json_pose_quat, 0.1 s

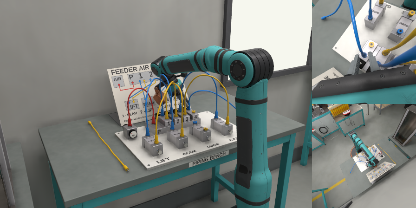R 565 54 104, -33 -47 -82, -82 57 1, 26. Camera -724 596 623, 90 -27 -35, -29 -96 -3
{"arm": {"position": [0.565, 0.054, 0.104], "rotation": [0.269, 0.444, -0.844, 0.137], "gripper": 0.026}}

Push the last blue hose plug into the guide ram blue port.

{"arm": {"position": [0.574, 0.067, 0.160]}}
